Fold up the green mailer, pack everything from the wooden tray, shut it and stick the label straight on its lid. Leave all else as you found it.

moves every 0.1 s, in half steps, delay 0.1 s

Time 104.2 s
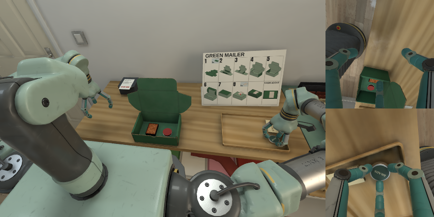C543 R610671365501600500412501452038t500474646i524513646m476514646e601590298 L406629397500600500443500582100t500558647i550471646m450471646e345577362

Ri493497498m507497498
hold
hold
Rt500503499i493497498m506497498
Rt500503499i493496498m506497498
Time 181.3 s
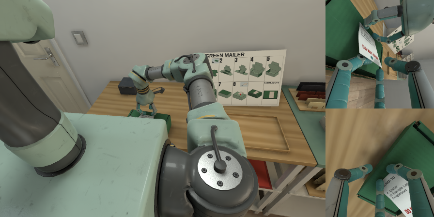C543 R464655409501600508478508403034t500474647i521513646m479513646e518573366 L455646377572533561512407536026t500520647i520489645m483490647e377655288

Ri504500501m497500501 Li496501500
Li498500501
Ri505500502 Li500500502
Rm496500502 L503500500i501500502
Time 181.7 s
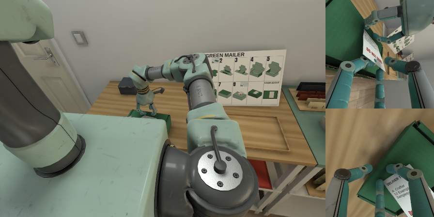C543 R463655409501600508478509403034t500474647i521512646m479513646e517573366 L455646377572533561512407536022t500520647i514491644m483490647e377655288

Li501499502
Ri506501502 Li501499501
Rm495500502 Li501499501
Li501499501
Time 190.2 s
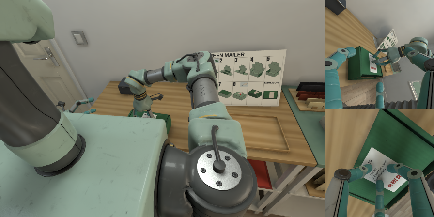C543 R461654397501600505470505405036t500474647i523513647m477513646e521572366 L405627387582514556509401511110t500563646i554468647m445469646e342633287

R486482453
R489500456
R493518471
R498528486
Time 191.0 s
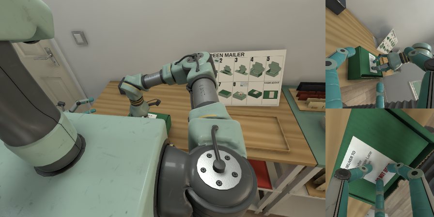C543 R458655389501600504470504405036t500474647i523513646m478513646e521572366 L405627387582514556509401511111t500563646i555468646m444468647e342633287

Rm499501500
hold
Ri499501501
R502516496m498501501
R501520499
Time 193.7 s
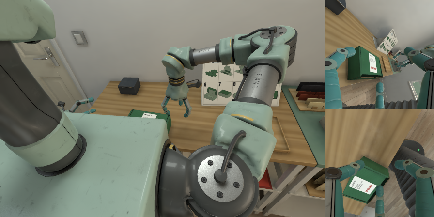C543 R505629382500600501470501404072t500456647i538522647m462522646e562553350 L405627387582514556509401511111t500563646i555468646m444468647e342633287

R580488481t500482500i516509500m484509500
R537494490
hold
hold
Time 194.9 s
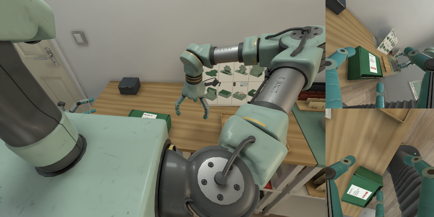C543 R518628379500600501470501404110t500437647i555531647m445531647e574551340 L405627387582514556509401511111t500563646i555468646m444468647e342633287

hold
hold
hold
hold
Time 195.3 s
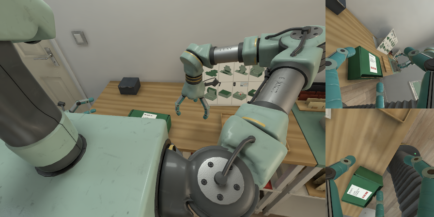C543 R518628379500600501470501404110t500437647i555531647m445531647e574551340 L405627387582514556509401511111t500563646i555468646m444468647e342633287

done
